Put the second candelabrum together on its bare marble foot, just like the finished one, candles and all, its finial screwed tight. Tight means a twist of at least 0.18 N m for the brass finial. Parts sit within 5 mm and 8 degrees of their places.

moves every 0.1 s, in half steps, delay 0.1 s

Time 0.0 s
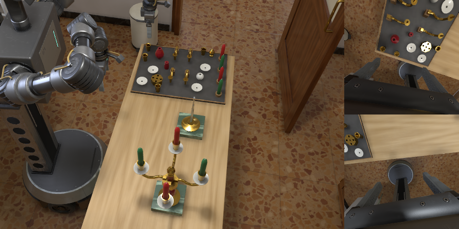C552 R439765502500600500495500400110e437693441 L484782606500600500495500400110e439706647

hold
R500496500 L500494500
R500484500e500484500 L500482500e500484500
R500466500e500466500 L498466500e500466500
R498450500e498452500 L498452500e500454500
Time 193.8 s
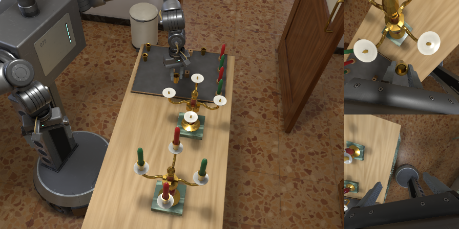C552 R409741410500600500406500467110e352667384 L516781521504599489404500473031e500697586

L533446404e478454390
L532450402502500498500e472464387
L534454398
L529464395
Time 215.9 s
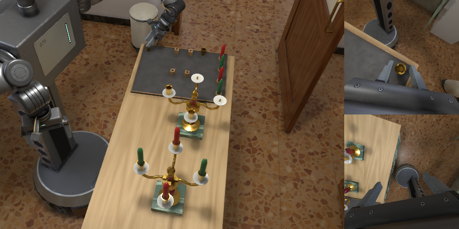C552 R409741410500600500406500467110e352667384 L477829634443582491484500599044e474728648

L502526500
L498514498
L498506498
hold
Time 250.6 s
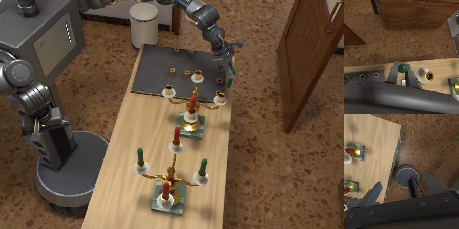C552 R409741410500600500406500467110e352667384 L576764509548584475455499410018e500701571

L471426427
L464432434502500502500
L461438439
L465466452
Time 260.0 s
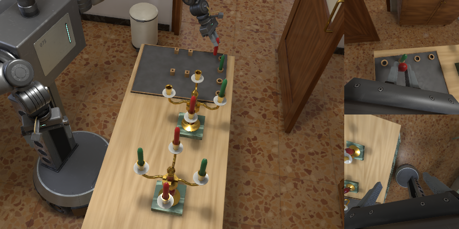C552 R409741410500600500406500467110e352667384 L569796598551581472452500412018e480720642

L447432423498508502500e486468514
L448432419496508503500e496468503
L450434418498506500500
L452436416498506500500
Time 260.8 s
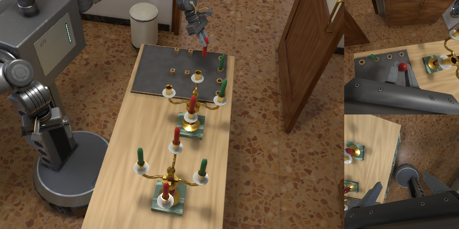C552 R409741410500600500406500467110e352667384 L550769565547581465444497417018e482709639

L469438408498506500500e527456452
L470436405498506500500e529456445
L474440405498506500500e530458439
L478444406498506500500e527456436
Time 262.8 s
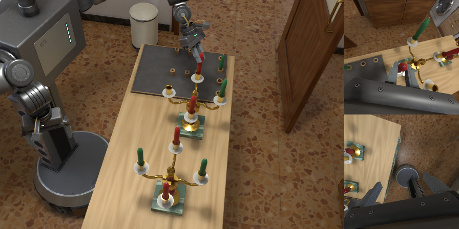C552 R409741410500600500406500467110e352667384 L542758525543581460438495422019e495698611

L500526498
L500518500e500504502
L500506500500500500517
hold
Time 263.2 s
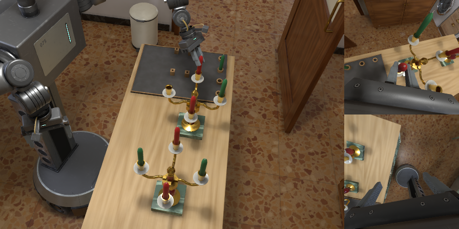C552 R409741410500600500406500467110e352667384 L542762525543581460438495422025e495700611

hold
hold
hold
hold
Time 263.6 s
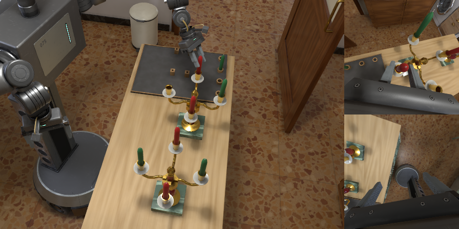C552 R409741410500600500406500467110e352667384 L542762525543581460438495422036e495700611

hold
L484500514
L470502531
L473510554
L492520570
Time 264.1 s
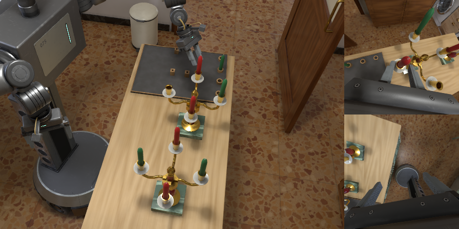C552 R409741409500600500406500467110e352667384 L537763530543581460438495422036e493701617

L520534582502500502500
L542544583505500505500e479524550
L558548581507500505500e485520535
L564546580507500505500
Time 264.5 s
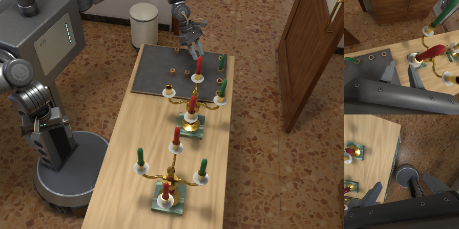C552 R409741410500600500406500467110e352667384 L544771547541583462438496422036e489706628

L564548580507500505500
L564548580507500503500
L566548579507500503500
L566546579507500503500
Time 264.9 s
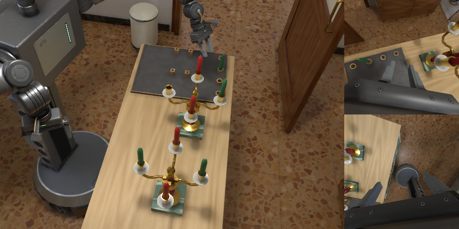C552 R409741410500600500406500467110e352667384 L558781563538586466438497422036e488711630

L566544577507500505500e512512482
L563544576507500505500e515508476
L563548576508500503500
L561554576508498503500
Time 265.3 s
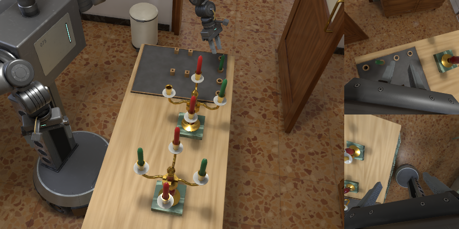C552 R409741410500600500406500467110e352667384 L569789577535588469437498422036e490713627

L555560571507498503500
L548560564505500503500
L533556546504500501500
L520544523
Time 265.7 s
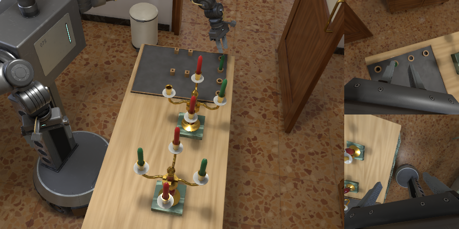C552 R409741410500600500406500467110e352667384 L580801591533590473437499422036e495719617

L507526509
hold
hold
hold
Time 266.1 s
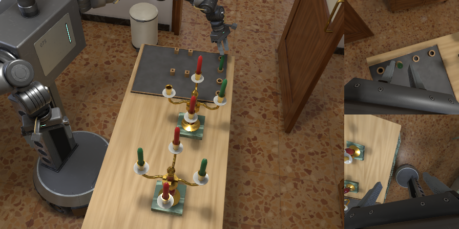C552 R409741410500600500406500467110e352667384 L581805593533591474438500422036e497724613

hold
L502526498
L502550498
L502566500
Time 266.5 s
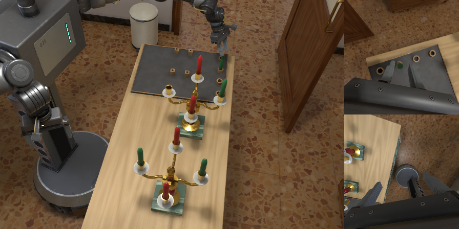C552 R409741410500600500406500467110e352667384 L581808593533591474438500422036e497725612

L504564501
L502552500
L500536500
L500520500
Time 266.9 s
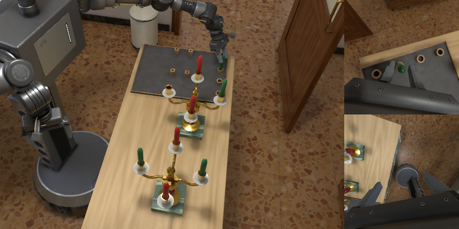C552 R409741410500600500406500467110e352667384 L582820593533591474438500422036e498734606

L500512500
hold
hold
hold
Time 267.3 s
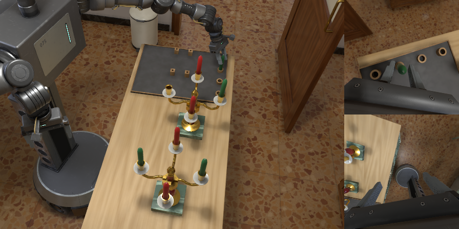C552 R409741410500600500406500467110e352667384 L582822593533591474438500422036e498737604

L500498500500500500473
hold
hold
hold
hold
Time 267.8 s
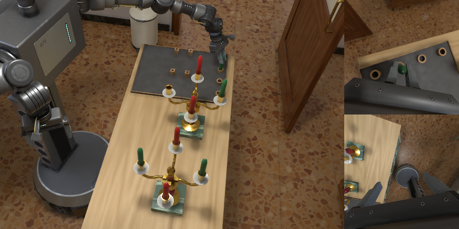C552 R409741410500600500406500467110e352667384 L582822593533591474438500422019e498737604

hold
L500492500
L500476500
L498462498
L493456497
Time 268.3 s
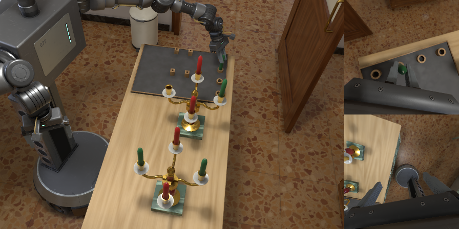C552 R409741410500600500406500467110e352667384 L582819593533591474438500422019e498734607

L485456492e492456542
L473454484e486450555
L473464484500502500500
L484480490
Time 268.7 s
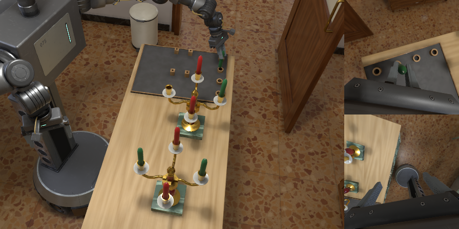C552 R409741410500600500406500467110e353667384 L578810590534591474438501422019e496725616

L495494497
hold
hold
hold
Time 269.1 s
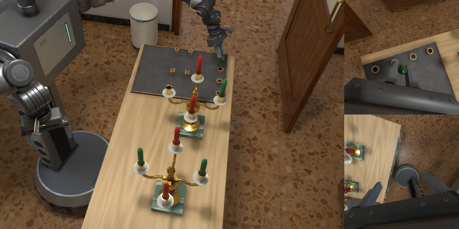C552 R409741410500600500406500467110e352667384 L577809590533591474437500422019e495724617

hold
hold
L498500500
hold
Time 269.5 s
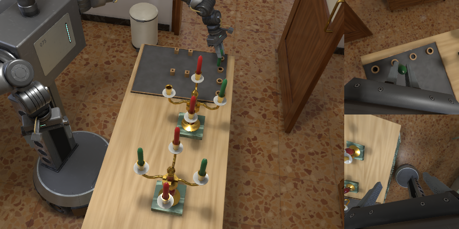C552 R409741410500600500406500467110e352667384 L577809590533591474437500422019e495724617

hold
hold
L475484483500502500500
L450466465500504500500
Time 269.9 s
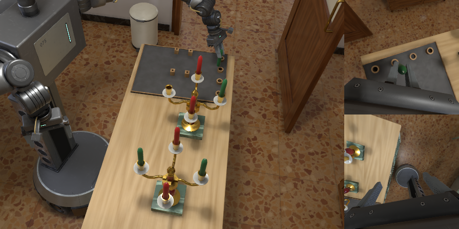C552 R409741410500600500406500467110e352667384 L576808589533591474437500423019e495724619

L432448451500508498500
L425440444500512498500
L424438436500512500500
L426438432500512500500e483464525
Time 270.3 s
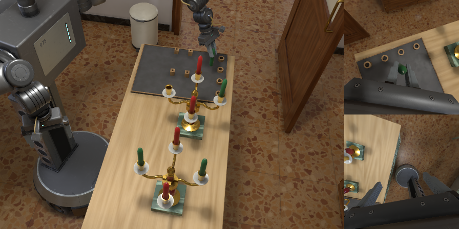C552 R409741410500600500406500467110e353667384 L561797578533590472432502427019e489717630

L425440430500512500500e488468516
L425442428500512500500e493470507
L425440426500512500500e499470496
L427438426500512500500e503466490
